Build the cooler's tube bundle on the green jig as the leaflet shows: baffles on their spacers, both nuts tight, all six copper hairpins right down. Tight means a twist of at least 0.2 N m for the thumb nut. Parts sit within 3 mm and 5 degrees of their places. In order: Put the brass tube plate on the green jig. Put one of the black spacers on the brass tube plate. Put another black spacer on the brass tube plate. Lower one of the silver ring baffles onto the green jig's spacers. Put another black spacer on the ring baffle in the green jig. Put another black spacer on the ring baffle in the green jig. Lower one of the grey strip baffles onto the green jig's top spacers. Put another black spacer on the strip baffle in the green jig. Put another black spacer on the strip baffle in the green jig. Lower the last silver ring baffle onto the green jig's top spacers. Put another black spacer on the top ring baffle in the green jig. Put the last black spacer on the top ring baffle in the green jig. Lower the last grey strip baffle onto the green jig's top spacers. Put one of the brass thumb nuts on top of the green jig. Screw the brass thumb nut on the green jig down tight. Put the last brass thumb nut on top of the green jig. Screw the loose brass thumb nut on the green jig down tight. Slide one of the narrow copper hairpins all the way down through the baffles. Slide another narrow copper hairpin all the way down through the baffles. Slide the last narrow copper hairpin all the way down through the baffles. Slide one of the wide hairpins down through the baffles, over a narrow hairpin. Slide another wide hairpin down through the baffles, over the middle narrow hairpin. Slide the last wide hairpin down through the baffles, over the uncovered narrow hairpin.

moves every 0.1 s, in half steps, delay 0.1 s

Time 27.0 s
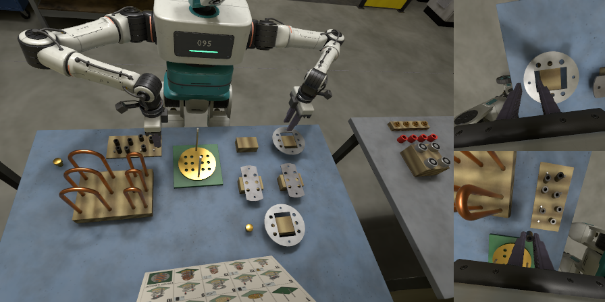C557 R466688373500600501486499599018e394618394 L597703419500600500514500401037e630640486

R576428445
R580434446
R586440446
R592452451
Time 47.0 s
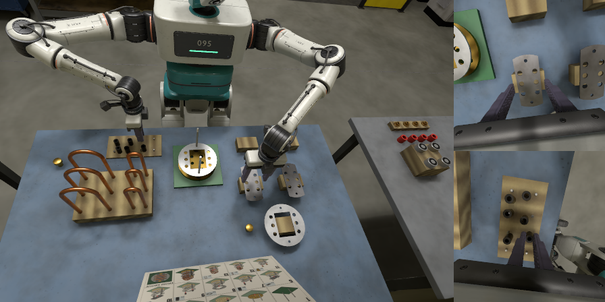C557 R440714394500600500486500599018e371626414 L553704350499600499599501514072e595611408

R502472500
R506446494
R524428478
R545420461e537454461
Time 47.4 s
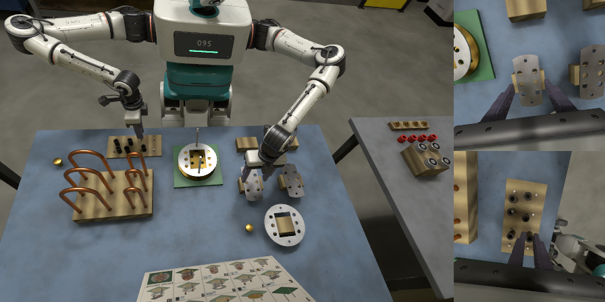C557 R443704392500600500486500599018e372623413 L553703350499600499599501514072e595610408

R562422448e556446446
R573428439e569452441
R581434436e574458443
R583438436e578460450
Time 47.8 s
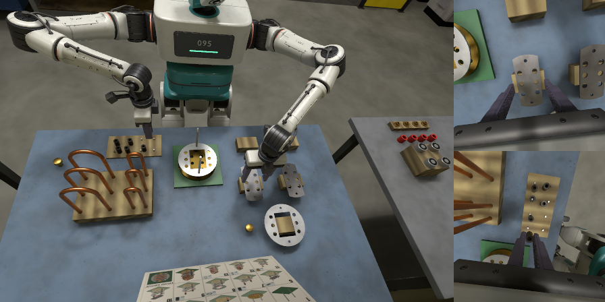C557 R458688380499600501486499599018e387612401 L553704350499600499599501514072e595611408

R585440436498500498500
R587444436
R591450436
R595456439
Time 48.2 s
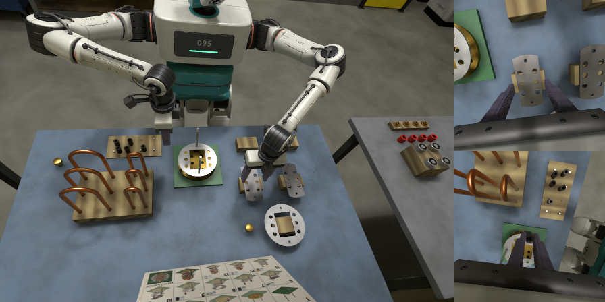C557 R477676366500600501486499599018e407606391 L553703350499600499599501514072e595610408

R598466443e606484474
R598476451e608488482
R583490468
R561504484
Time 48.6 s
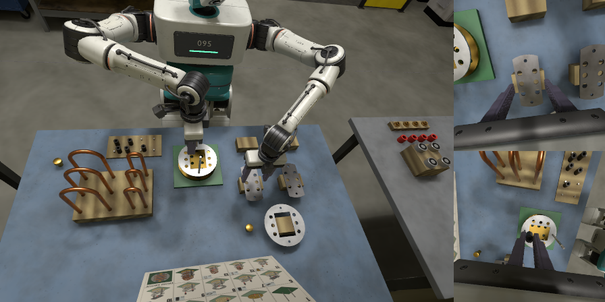C557 R497670356499600501486499599018e429604386 L553704350499600499599501514072e595611408

R532506494
hold
hold
R498500498
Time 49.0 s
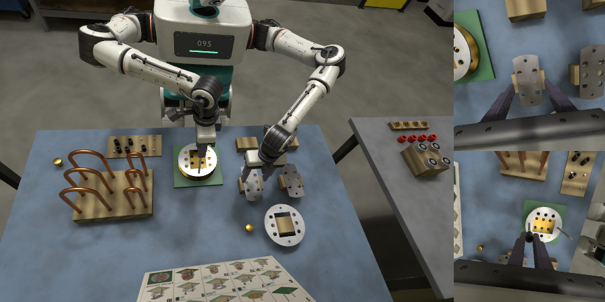C557 R502671355500600500486500599018e433605386 L553703350499600499599501514072e595611408

hold
R500502500
R500514500
R498526500
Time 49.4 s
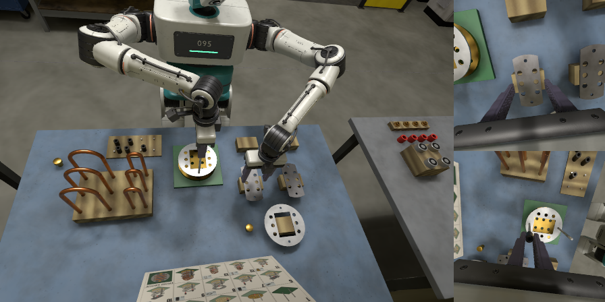C557 R502672355500600500486500599018e433605385 L553703350499600499599501514072e595611408

R498538500
R500550500
R500572500e497526492
R500590500e499534490
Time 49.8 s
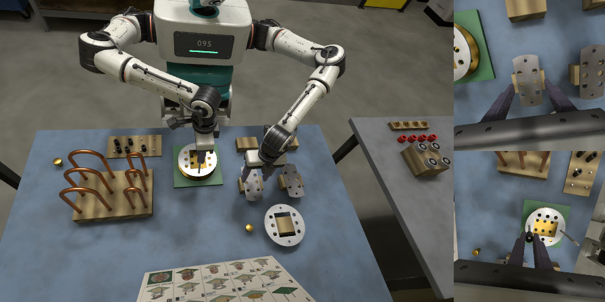C557 R501683355500600500486500599018e432610384 L553703350499600499599501514072e595611408

R500590500e499538490
R500578500
R500556500
R500536500500500500510
